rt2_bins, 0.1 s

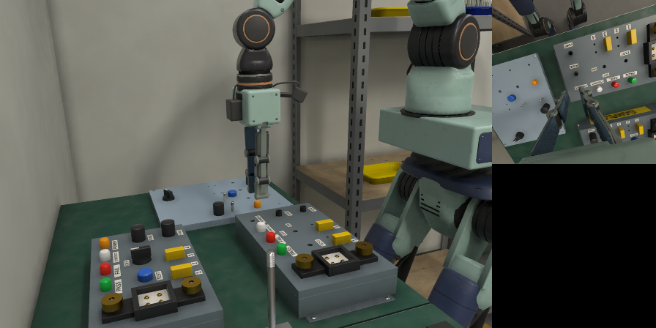R 456 13 94, 0 0 -100, 1 100 0, 27. Base. Camera 713 704 348, -31 -91 -28, -94 33 -3

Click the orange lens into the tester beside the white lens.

0 123 110 125 128 128 128 206 128 128 128
